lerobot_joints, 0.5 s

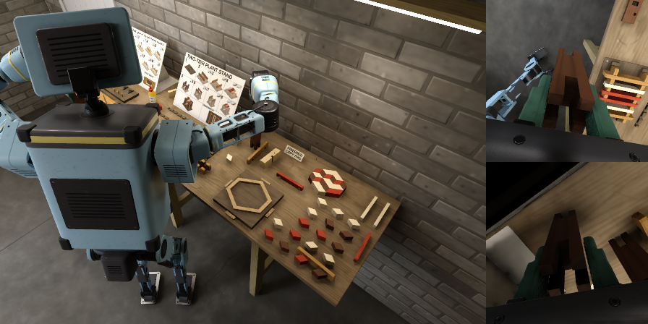R joints 113 65 -102 74 -86 83 -112, 514 -526 114, 1 1 -100, -87 -50 -1, 38. L joints 131 56 -86 119 -68 103 -65, 382 251 303, 0 0 -100, 76 -65 0, 36. Torso joints 469. Base. Camera -680 -474 1076, 67 1 -74, 2 -100 0
{"right_j1.pos": 113.1, "right_j2.pos": 65.2, "right_j3.pos": -102.2, "right_j4.pos": 73.9, "right_j5.pos": -85.6, "right_j6.pos": 82.8, "right_j7.pos": -111.8, "right_grip.pos": 35, "left_j1.pos": 130.8, "left_j2.pos": 55.9, "left_j3.pos": -86.5, "left_j4.pos": 118.6, "left_j5.pos": -67.8, "left_j6.pos": 102.9, "left_j7.pos": -64.6, "left_grip.pos": 33, "t1.pos": 469.3, "forward.pos": 0.0, "left.pos": 0.0, "turn_left.pos": 0.0}

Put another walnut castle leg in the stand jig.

{"right_j1.pos": 115.5, "right_j2.pos": 65.3, "right_j3.pos": -101.0, "right_j4.pos": 74.4, "right_j5.pos": -85.7, "right_j6.pos": 86.3, "right_j7.pos": -111.4, "right_grip.pos": 23, "left_j1.pos": 128.8, "left_j2.pos": 53.2, "left_j3.pos": -87.3, "left_j4.pos": 117.5, "left_j5.pos": -69.8, "left_j6.pos": 100.9, "left_j7.pos": -63.7, "left_grip.pos": 23, "t1.pos": 469.4, "forward.pos": 0.0, "left.pos": 0.0, "turn_left.pos": 0.0}
